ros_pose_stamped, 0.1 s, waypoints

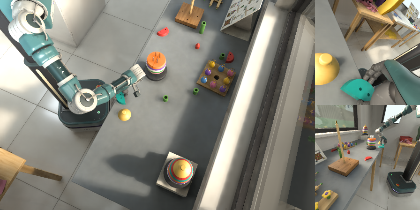R 352 -244 818, -1 0 -100, -99 -16 1, 41, tips 16 18 125, 24 74 125, 6 74 125, -10 42 59, -22 41 53. Base. Camera 471 -813 2061, 7 37 -93, 100 -8 4
pose: {position: {x: 0.3519, y: -0.2443, z: 0.8180}, orientation: {x: 0.761, y: -0.649, z: -0.005, w: 0.002}}
gripper: {position: 0.0408}
thumb: {thumb_x: 0.0156, thumb_y: 0.0181, thumb_z: 0.1248}
index: {index_x: 0.0237, index_y: 0.0741, index_z: 0.1253}
middle: {middle_x: 0.0065, middle_y: 0.0737, middle_z: 0.1251}
ring: {ring_x: -0.0099, ring_y: 0.0418, ring_z: 0.0591}
little: {little_x: -0.0218, little_y: 0.0409, little_z: 0.0535}
base: {forward: 0.0000, left: 0.0000, turn_left: 0.000}

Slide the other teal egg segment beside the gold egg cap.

pose: {position: {x: 0.3440, y: -0.2419, z: 0.8181}, orientation: {x: 0.775, y: -0.632, z: -0.006, w: 0.002}}
gripper: {position: 0.0259}
thumb: {thumb_x: 0.0151, thumb_y: 0.0235, thumb_z: 0.1235}
index: {index_x: 0.0235, index_y: 0.0719, index_z: 0.1247}
middle: {middle_x: 0.0064, middle_y: 0.0709, middle_z: 0.1245}
ring: {ring_x: -0.0100, ring_y: 0.0411, ring_z: 0.0590}
little: {little_x: -0.0216, little_y: 0.0409, little_z: 0.0534}
base: {forward: -0.0004, left: 0.0002, turn_left: 0.000}
